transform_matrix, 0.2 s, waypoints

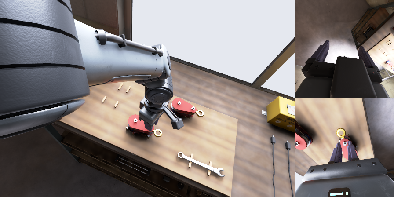R 177 -705 98, -1 -1 -100, -77 64 0, 21. L 527 -7 349, 0 0 -100, 0 -100 0, 94. Camera -86 -631 632, 57 -10 -82, -5 -99 9
right matrix: -0.637 -0.771 -0.007 0.177 -0.770 0.637 -0.014 -0.705 0.016 -0.003 -1.000 0.098; gripper: 0.021
left matrix: 1.000 0.000 0.000 0.527 0.000 -1.000 0.000 -0.007 0.000 0.000 -1.000 0.349; gripper: 0.094

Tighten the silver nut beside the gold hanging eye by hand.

right matrix: -0.633 -0.774 -0.007 0.167 -0.774 0.634 -0.013 -0.719 0.014 -0.003 -1.000 0.109
left matrix: 1.000 0.007 0.000 0.527 0.007 -1.000 0.000 -0.008 0.000 0.000 -1.000 0.349
